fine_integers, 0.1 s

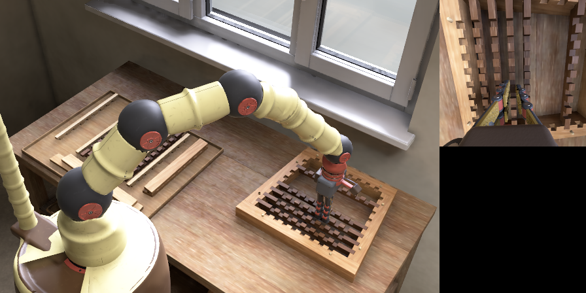R 618 -372 56, 0 0 -100, 100 -2 0, 13. Base. Camera -485 -761 1388, 59 43 -68, 58 -81 0
61755,-37166,5634,-22472,-21926,-24,1319,0,0,0

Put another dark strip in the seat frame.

61685,-37164,5325,-22465,-21922,-34,2819,5,-14,-2
